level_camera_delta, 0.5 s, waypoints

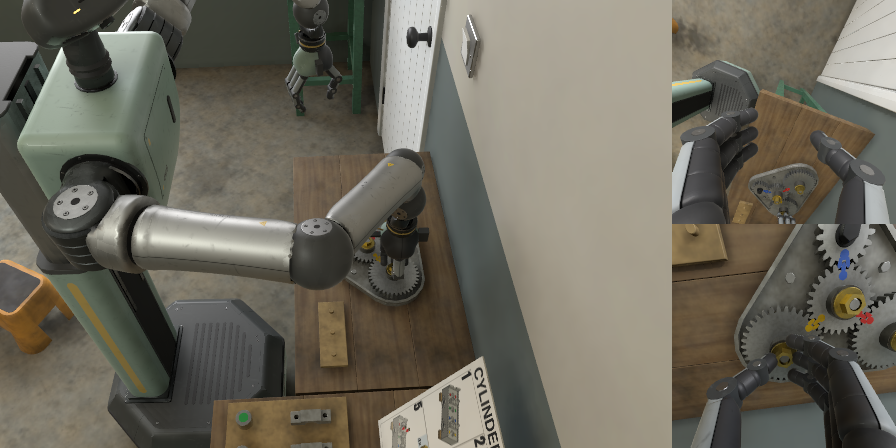R 120 1032 708, 0 100 5, -2 -5 100, 15, tips 0 -16 145, 23 11 146, 0 17 147, -23 10 145. L -60 901 1116, 0 100 0, 94 0 33, 60, tips 0 40 145, 23 -38 147, 0 -38 147, -23 -38 147. Base. Camera 1093, -1 78 62, 100 1 0

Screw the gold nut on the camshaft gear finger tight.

R500501501500614499485t500509496i500498499m500491497r500499499 L501500500500500500499t500500500i500500500m500500500r500500500 B500500500
